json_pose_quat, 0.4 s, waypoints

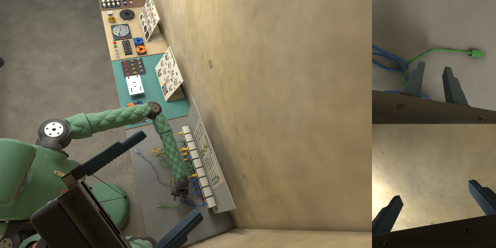R 635 -121 2211, 77 64 0, 59 -72 -36, 110. L 729 -2 947, -9 -40 -91, -98 22 0, 31. Base. Camera 636 -172 2463, 9 45 -89, 100 -1 10
{"right": {"position": [0.635, -0.121, 2.211], "rotation": [0.358, -0.698, -0.113, -0.610], "gripper": 0.110}, "left": {"position": [0.729, -0.002, 0.947], "rotation": [0.165, 0.610, -0.764, 0.132], "gripper": 0.031}, "base": [0.000, 0.000, 0.000]}

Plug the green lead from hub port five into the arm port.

{"right": {"position": [0.635, -0.123, 2.211]}, "left": {"position": [0.701, -0.015, 0.949], "rotation": [0.182, 0.395, -0.897, 0.080]}}
